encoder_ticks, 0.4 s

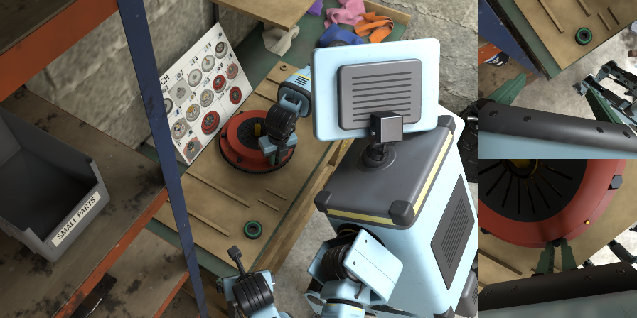R joints 136 17 -92 108 -79 88 -55, 429 -16 72, 0 0 -100, -57 -82 0, 14. L joints 149 115 -79 138 119 -93 -16, 289 398 154, 33 -35 -88, -72 -70 0, 110. Torso joints 302. Base. Camera 89 724 1237, 31 -48 -82, -84 -55 0
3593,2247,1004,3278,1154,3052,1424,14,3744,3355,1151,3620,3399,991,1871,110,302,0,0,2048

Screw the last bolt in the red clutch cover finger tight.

3607,2242,989,3273,1163,3037,1695,0,3743,3357,1149,3622,3397,993,1869,110,304,0,0,2048
